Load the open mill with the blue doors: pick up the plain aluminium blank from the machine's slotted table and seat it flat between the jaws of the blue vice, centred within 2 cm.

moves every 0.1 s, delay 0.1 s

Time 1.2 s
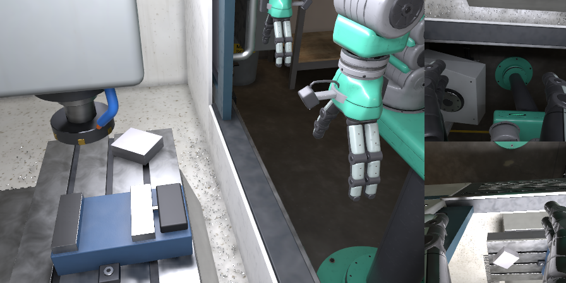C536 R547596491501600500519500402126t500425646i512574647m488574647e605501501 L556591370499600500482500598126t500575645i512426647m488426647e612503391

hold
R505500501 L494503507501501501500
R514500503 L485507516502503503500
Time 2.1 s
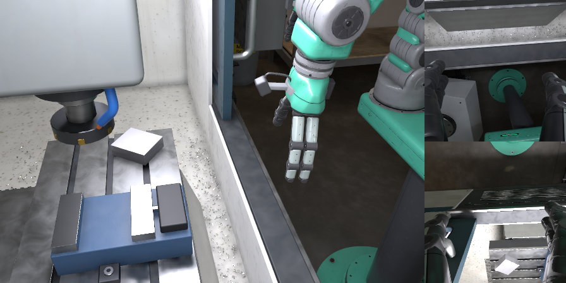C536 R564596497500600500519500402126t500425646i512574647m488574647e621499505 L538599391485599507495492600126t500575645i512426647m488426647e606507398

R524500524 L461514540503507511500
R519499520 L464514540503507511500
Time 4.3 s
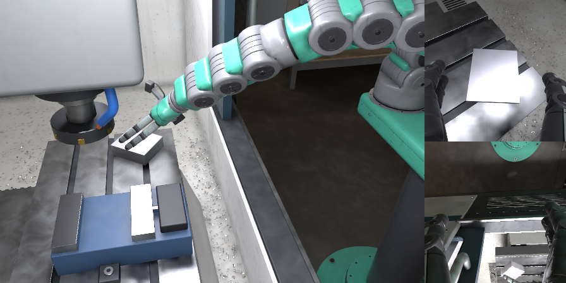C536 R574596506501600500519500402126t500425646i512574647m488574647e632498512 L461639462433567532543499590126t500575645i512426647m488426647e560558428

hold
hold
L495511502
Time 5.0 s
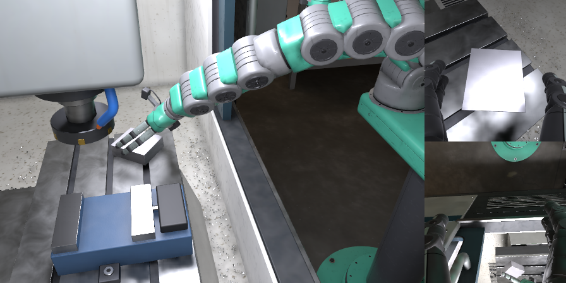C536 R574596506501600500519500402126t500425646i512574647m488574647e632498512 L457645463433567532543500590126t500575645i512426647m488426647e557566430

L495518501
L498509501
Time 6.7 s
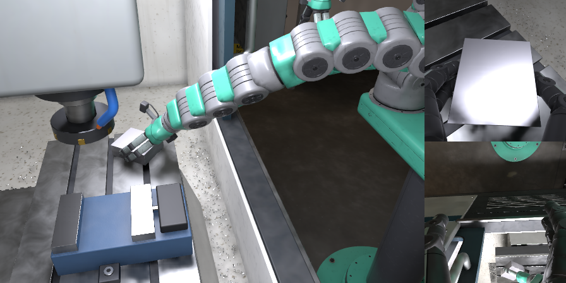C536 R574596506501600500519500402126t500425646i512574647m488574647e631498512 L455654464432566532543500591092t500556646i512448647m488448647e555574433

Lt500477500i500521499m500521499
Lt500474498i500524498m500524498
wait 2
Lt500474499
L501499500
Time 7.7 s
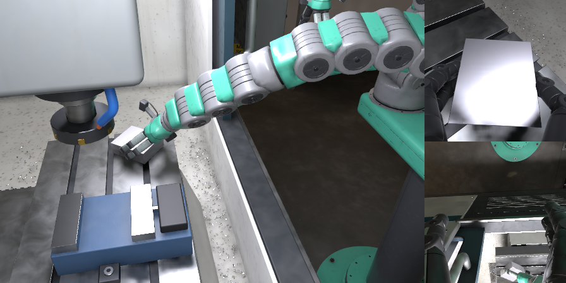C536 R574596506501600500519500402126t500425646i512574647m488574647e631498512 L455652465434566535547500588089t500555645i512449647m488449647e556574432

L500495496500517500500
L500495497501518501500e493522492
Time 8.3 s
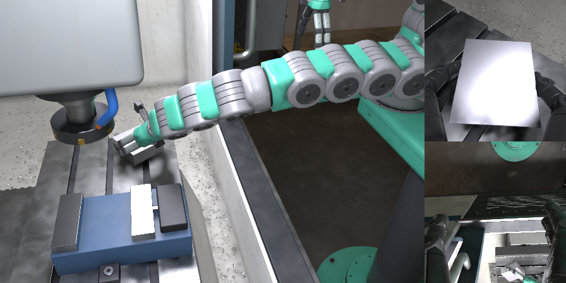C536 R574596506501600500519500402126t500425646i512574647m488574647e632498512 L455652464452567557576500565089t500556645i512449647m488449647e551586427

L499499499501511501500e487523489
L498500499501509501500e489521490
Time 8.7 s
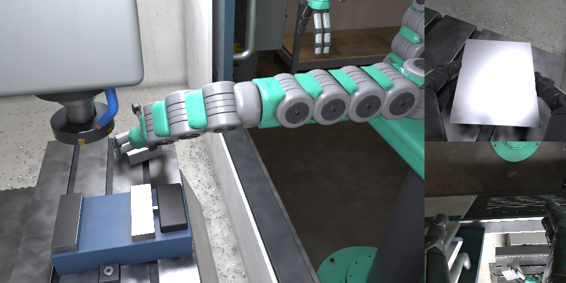C536 R574596506501600500519500402126t500425646i512574647m488574647e632498512 L455653464461567564586500552089t500556645i512449647m488449647e545596423

L501504499e499504498
Le499502499
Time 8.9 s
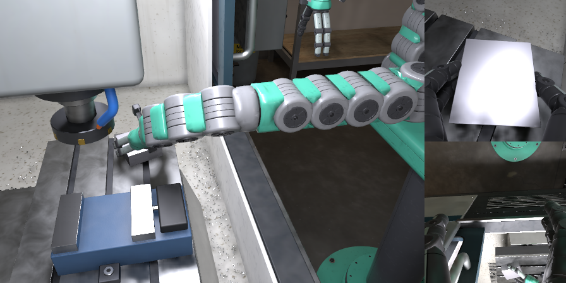C536 R574596506501600500519500402126t500425646i512574647m488574647e632498512 L455654464462566565586500550089t500556645i512450646m488450646e545598423

hold
hold
L500504499t500487501i500511500m500511500
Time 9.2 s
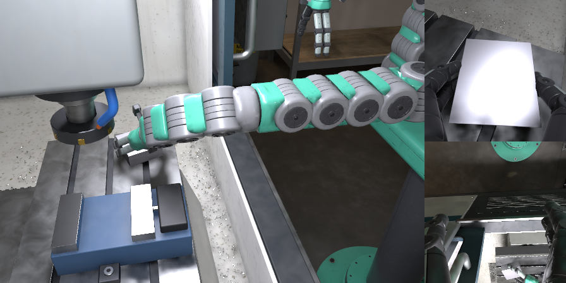C536 R574596506501600500519500402126t500425646i512574647m488574647e631498512 L455654464462566565586500551090t500556645i512450646m488450646e545599423

Lt500499500i500500501m500500501
Lt500501500i500499500m500499500
Lt500501500i500498500m500498500
Lt500501500i500498500m500498500
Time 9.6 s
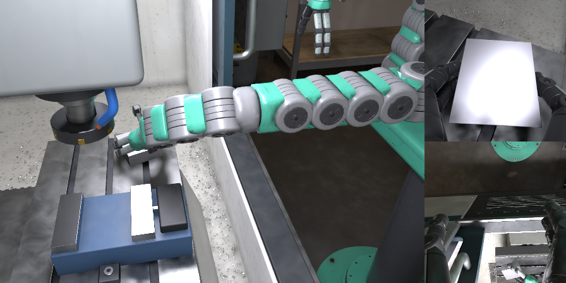C536 R574596506501600500519500402126t500425646i512574647m488574647e631498512 L455654464462566565586500551093t500558645i512448647m488448647e545599423

Lt500502500i500497500m500497500
Lt500507500i500491500m500492500
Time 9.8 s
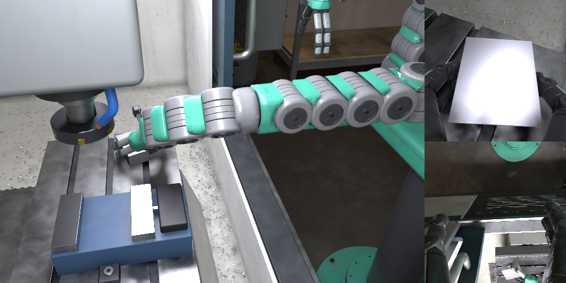C536 R574596506501600500519500402126t500425646i512574647m488574647e631498512 L455654464462566565586500551095t500559645i512447647m488447647e545599422

Lt500511500i500487500m500487500
Lt500512501i500485500m500485500
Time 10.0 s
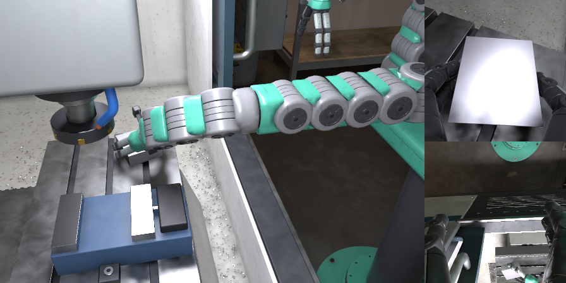C536 R574596506501600500519500402126t500425646i512574647m488574647e631498512 L455655464462566565586500551099t500561645i512445647m488445647e545599422

Lt500510501i500486500m500485500
Lm500491500
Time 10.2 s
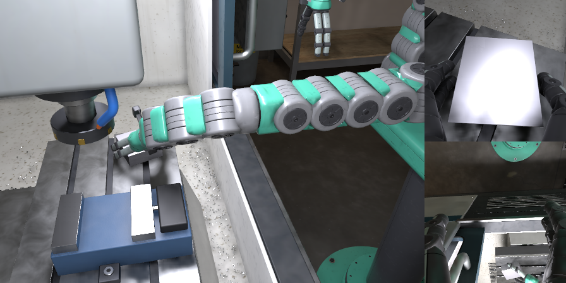C536 R574596506501600500519500402126t500425646i512574647m488574647e631498512 L455655464462566565586500551117t500569645i512435647m488435647e545599422

Lt500503500
Li500499500
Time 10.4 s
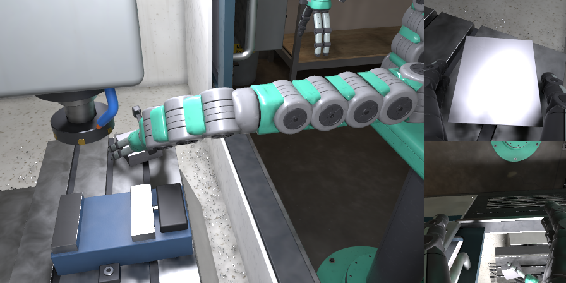C536 R574596506501600500519500402126t500425646i512574647m488574647e631498512 L455655464462566565586500551126t500574646i512427647m488426647e545599422

hold
hold
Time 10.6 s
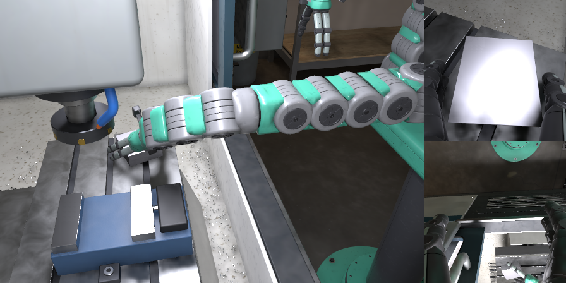C536 R574596506501600500519500402126t500425646i512574647m488574647e631498512 L455655464462566565586500551126t500575646i512426647m488426647e545599422

hold
L500486500
L500473500500499500500
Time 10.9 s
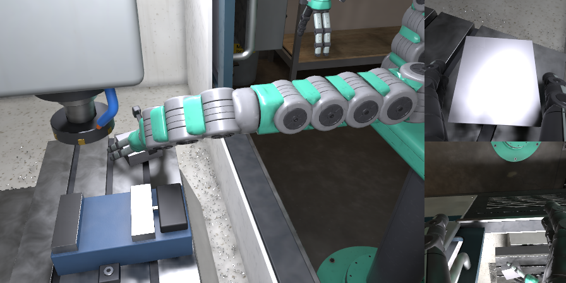C536 R574596506501600500519500402126t500425646i512574647m488574647e631498512 L455655464462566565586500551126t500575646i512426647m488426647e545599422

L500471500500494500500
L500478501500488500500
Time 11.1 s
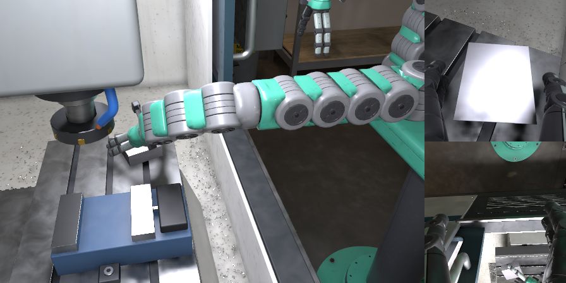C536 R574596506501600500519500402126t500425646i512574647m488574647e631498512 L455649464462566565586500551126t500575646i512426647m488426647e545595422

L502488502500484500500
L501492502500482500500
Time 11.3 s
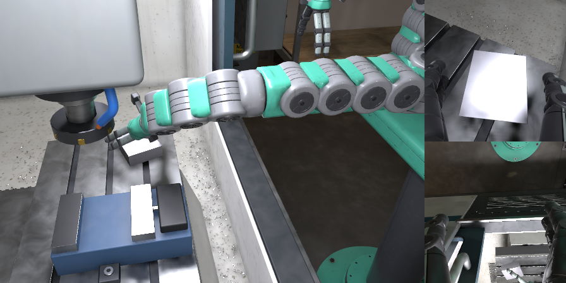C536 R574596506501600500519500402126t500425646i512574647m488574647e631498512 L455645464457566562582499558126t500575646i512426647m488426647e548588424

L501496502499481499500
L501496502499481499500
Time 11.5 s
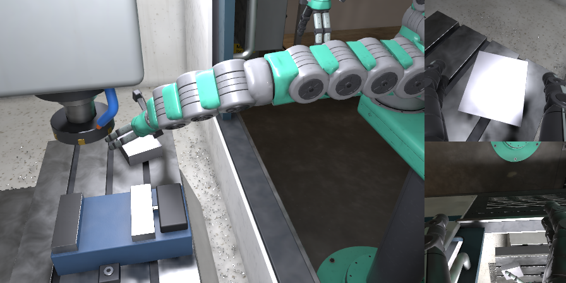C536 R574596506501600500519500402126t500425646i512574647m488574647e631498512 L455643464449565556574499568126t500575646i512426647m488426647e552581427

L503495502499481500500
L503496502499480500500
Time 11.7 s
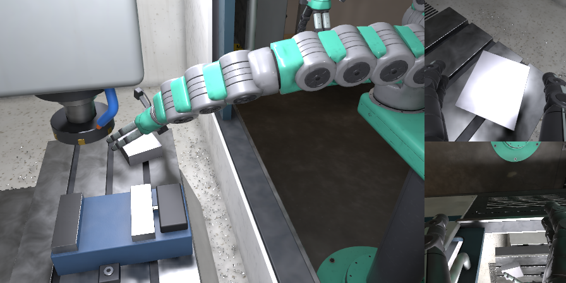C536 R574596506501600500519500402126t500425646i512574647m488574647e631498512 L455642464443566549564499577126t500575646i512426647m488426647e555575428

L502494502499480500500
L502495503499481499500
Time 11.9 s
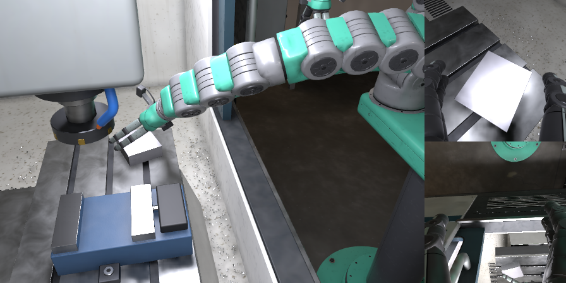C536 R574596506501600500519500402126t500425646i512574647m488574647e631498512 L456642464436566540552499585126t500575646i512426647m488426647e558570430

L502495502499484500500
L502498502500487500500
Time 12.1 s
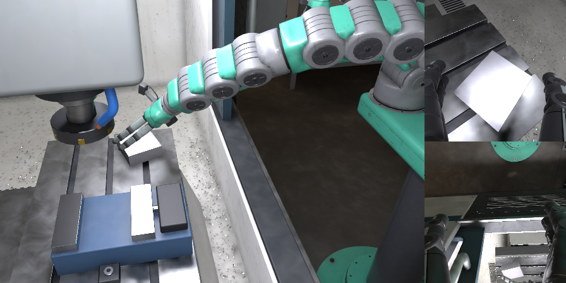C536 R574596506501600500519500402126t500425646i512574647m488574647e631498512 L456640464431566530540499592126t500575646i512426647m488426647e559565433

L501499502500488500500
L503500502500488499500
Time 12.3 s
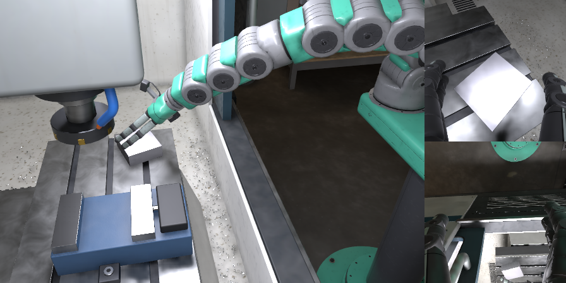C536 R574596506501600500519500402126t500425646i512574647m488574647e631498512 L456639465428566523531500595126t500575646i512426647m488426647e559561436

L503499502501488499500e504496520
L503499503501487499500e505499519
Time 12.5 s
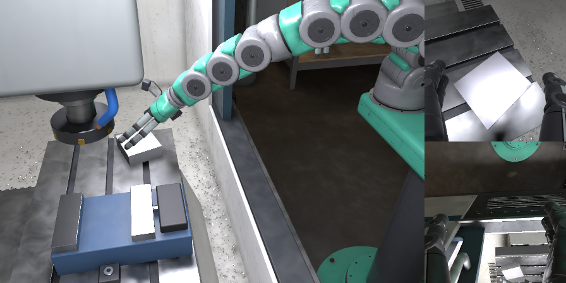C536 R574596506501600500519500402126t500425646i512574647m488574647e631498512 L457640465427566517523500597126t500575646i512426647m488426647e560559441

L505502504501485499500e505501523
L505501505501482500500e505502527
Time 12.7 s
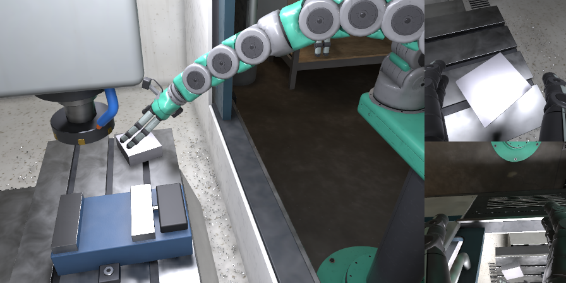C536 R574596506501600500519500402126t500425646i512574647m488574647e631498512 L457639465426567511515500599126t500575646i512426647m488426647e561559445

L504500503501480500500
R500500500 L503499503500479501500
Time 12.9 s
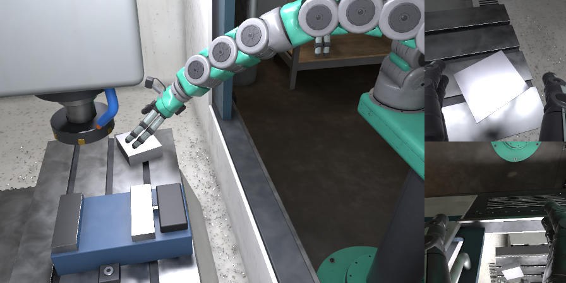C536 R574596506501600500519500402126t500425646i512574647m488574647e632498512 L458640466426567503503499600126t500575646i512426647m488426647e562560450

L504500503499480500500
L504500504500480499500
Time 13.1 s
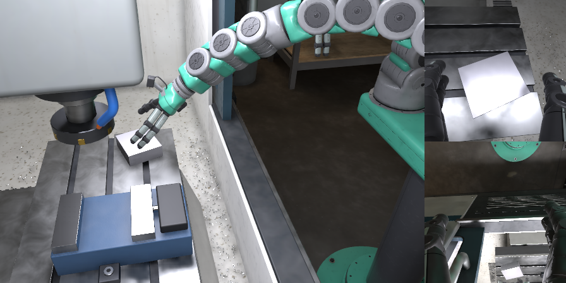C536 R574596506501600500519500402126t500425646i512574647m488574647e631498512 L459639466426566492489499599126t500575646i512426647m488426647e564561456

L503499504500480500500
L503499504500481500500
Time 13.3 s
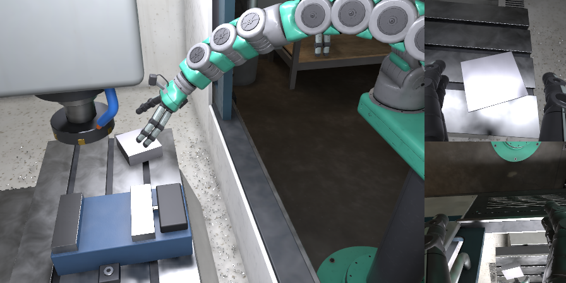C536 R574596507501600500519500402126t500425646i512574647m488574647e632498512 L459639467428567482475499597126t500575646i512426647m488426647e564564461

L502499503500483500500
L503501502499486500500
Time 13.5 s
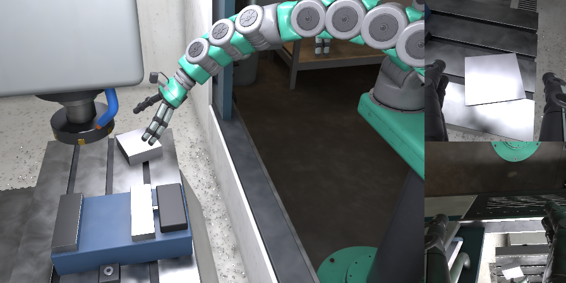C536 R574596506501600500519500402126t500425646i512574647m488574647e632498512 L460638467431567473462499593126t500575646i512426647m488426647e563567465

L502500502499490500500
hold
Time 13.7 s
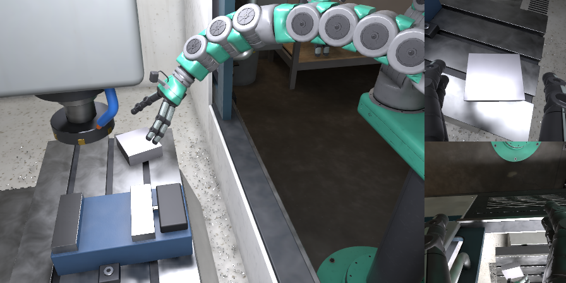C536 R574596506501600500519500402126t500425646i512574647m488574647e632498512 L461639467434567466453499588126t500575646i512426647m488426647e562571467

hold
hold
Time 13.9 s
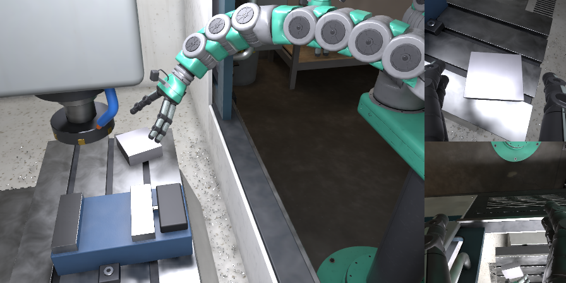C536 R574596506501600500519500402126t500425646i512574647m488574647e632498512 L461639468436567463449499586126t500575646i512426647m488426647e561572468

L495512495
L491524492500501500500
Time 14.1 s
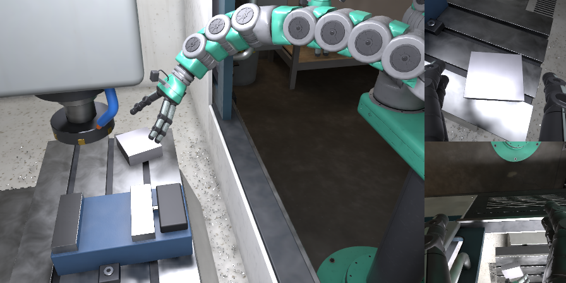C536 R574596506501600500519500402126t500425646i512574647m488574647e631498512 L461639468436567463449499586126t500575646i512426647m488426647e561573468

L490530491
L493527494500501501500
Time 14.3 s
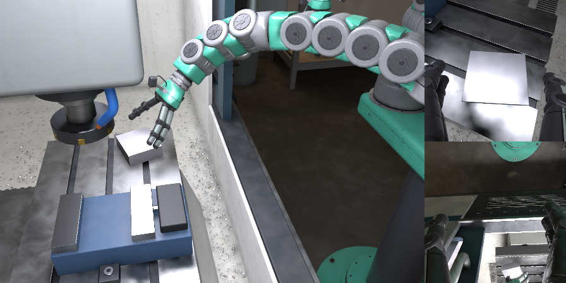C536 R574596506501600500519500402126t500425646i512574647m488574647e631498512 L459644466436567463450500586126t500575646i512426647m488426647e559577467

L495523496
L498518499
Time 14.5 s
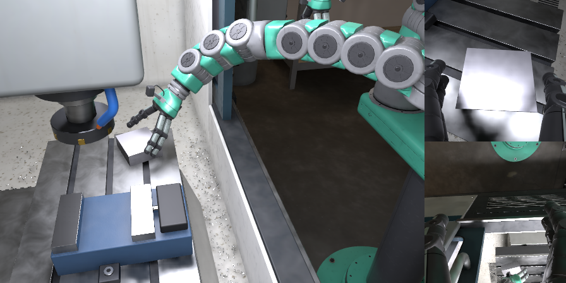C536 R574596506501600500519500402126t500425646i512574647m488574647e632498512 L457649465435567463450500587126t500575646i512426647m488426647e557581466

L499509500
hold
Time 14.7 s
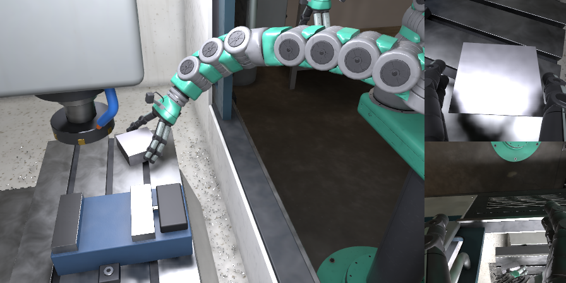C536 R574596506501600500519500402126t500425646i512574647m488574647e632498512 L457653464435567463450500587126t500575646i512426647m488426647e556584466

hold
hold
hold
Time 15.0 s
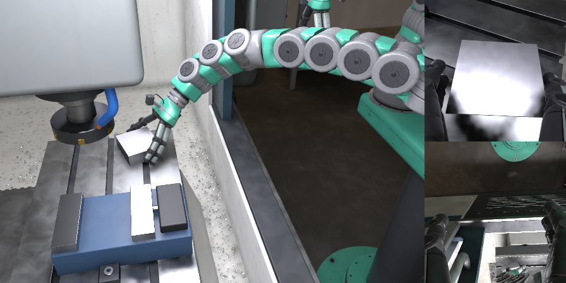C536 R574596506501600500519500402126t500425646i512574647m488574647e631498512 L457654464435566463450499587126t500575646i512426647m488426647e556584466

Lt500494500i500506500m500505500
Lt500488500i500511500m500511500
Li500511500m500511500
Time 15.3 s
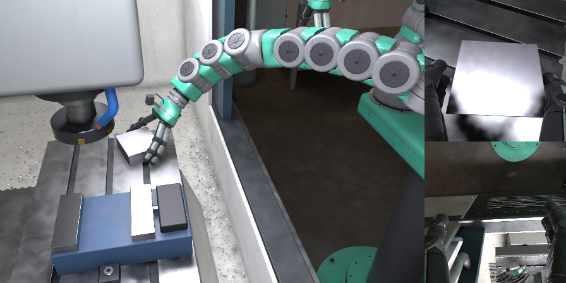C536 R574596506501600500519500402126t500425646i512574647m488574647e631498512 L457654464435566463450499587126t500572646i512429647m488429647e556584466

Lt500490499i500510499m500510499
Lt500504499i500510499m500510499
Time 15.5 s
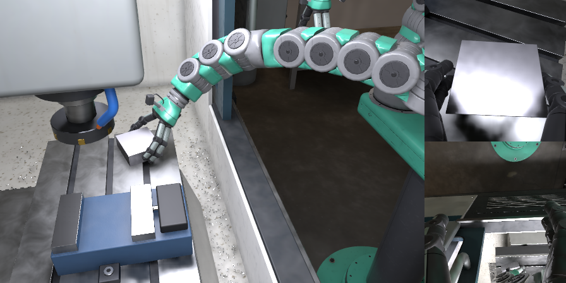C536 R574596506501600500519500402126t500425646i512574647m488574647e631498512 L457654464435566463450499587112t500566646i512437647m488437647e556584466

L500500499t500506500i500511499m500510499
Li500512500m500511500
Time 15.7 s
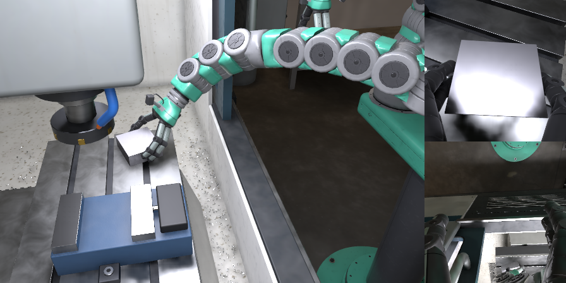C536 R574596506501600500519500402126t500425646i512574647m488574647e631498512 L457654464435566463450499587107t500567645i512443646m488443647e556585466

Lt500492502i500502501m500502501
Lt500478503i500507501m500507501
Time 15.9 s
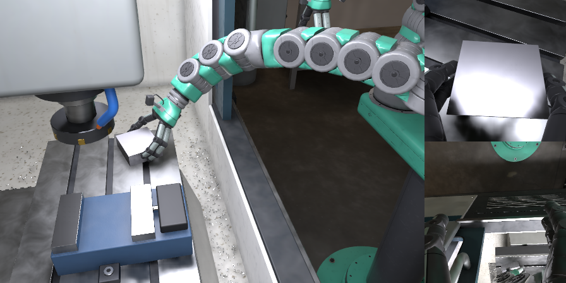C536 R574596506501600500519500402126t500425646i512574647m488574647e631498512 L457654464435566463450499587110t500572645i512446646m488446646e556584465

Lt500467503i500514501m500514501
Li500520501m500520501
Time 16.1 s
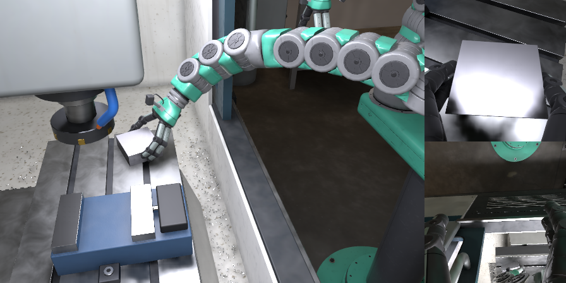C536 R574596506501600500519500402126t500425646i512574647m488574647e631498512 L457654464435566463450499587105t500565646i512444646m488443647e556584466

Lt500473501i500524500m500524500
Li500525500m500525500
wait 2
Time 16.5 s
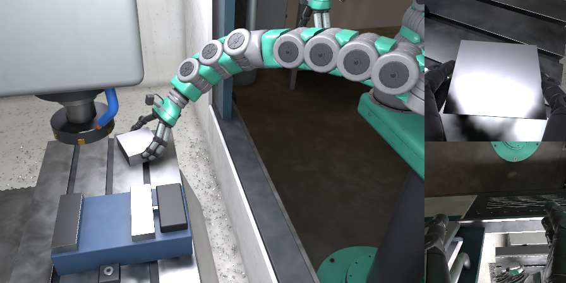C536 R574596506501600500519500402126t500425646i512574647m488574647e631498512 L457654464435566463450500587103t500563645i512444646m488443647e556585466

L500491500
L500482500
L499469498500502501500
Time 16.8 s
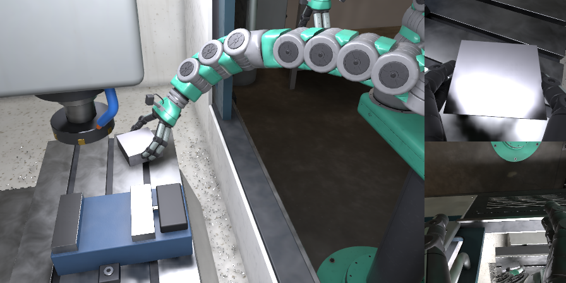C536 R574596506501600500519500402126t500425646i512574647m488574647e631498512 L457654464435567463450500587103t500563645i512444646m488443647e556584466

L500460493500504500500
L500458481500505500500
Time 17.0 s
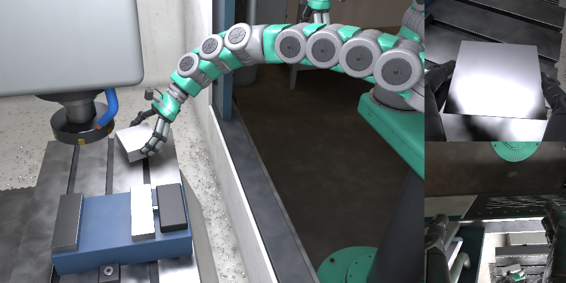C536 R574596506501600500519500402126t500425646i512574647m488574647e631498512 L457648464435566463451500587103t500563645i512444646m488443647e557580465

L499461470500505500500
L498470463501506500500
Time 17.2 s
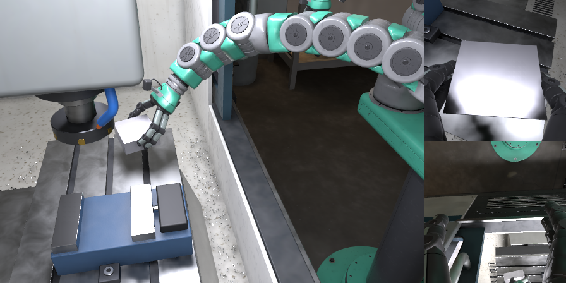C536 R574596507501600500519500402126t500425646i512574647m488574647e631498512 L456640461433566466454500589103t500563645i512444646m488443647e559572462

L498476460501505500500
L499482462500504500500
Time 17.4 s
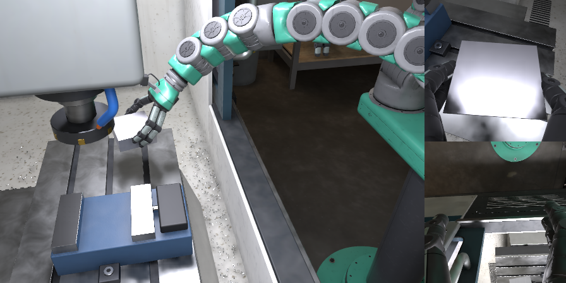C536 R574596506501600500519500402126t500425646i512574647m488574647e631498512 L456634453432566469458499591103t500563645i512444646m488443647e560564457

L501486471500504500500
L502490484
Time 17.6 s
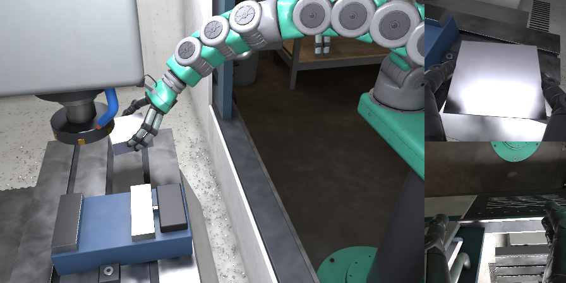C536 R574596506501600500519500402126t500425646i512574647m488574647e631498512 L455630445431566471461499592103t500563645i512444646m488443647e561559451

L501495494
hold
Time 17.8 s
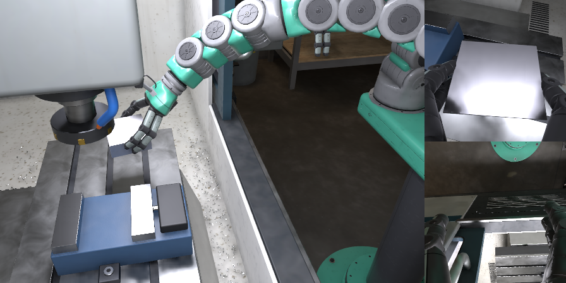C536 R574596506501600500519500402126t500425646i512574647m488574647e631498512 L456628441430566473463499593102t500563645i512444646m488443647e562557447

hold
L500499487500501500500
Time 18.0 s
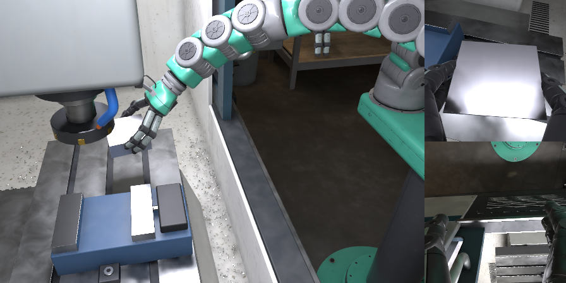C536 R574596506501600500519500402126t500425646i512574647m488574647e631498512 L456628441430566473463499593103t500563645i512444646m488443647e561557447

L500501472499503500500
L499502456499503500500
